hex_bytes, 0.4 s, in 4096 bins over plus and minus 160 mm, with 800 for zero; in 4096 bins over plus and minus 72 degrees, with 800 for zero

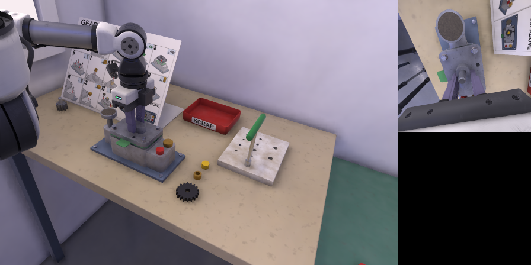R -139 415 601, -1 100 0, 45 1 89, 26. Base. Camera 517, 4 58 81, 100 -7 0

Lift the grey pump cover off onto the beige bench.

8007F47BA800800800FFF800800800
